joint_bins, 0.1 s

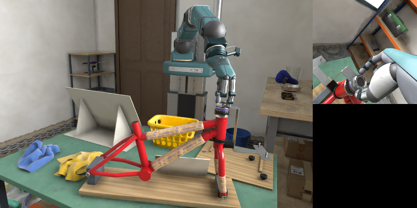R joints -26 63 46 34 0, 756 352 1070, -1 0 -100, 90 43 0, 22, tips 8 20 124, 23 70 126, 6 44 70. Torso joints 757. Base. Camera 1446 431 1234, -89 -39 -26, -40 91 2

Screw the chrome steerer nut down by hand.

128 128 128 128 128 23 129 129 128 127 126 128 128 128 128 128 128 128 128
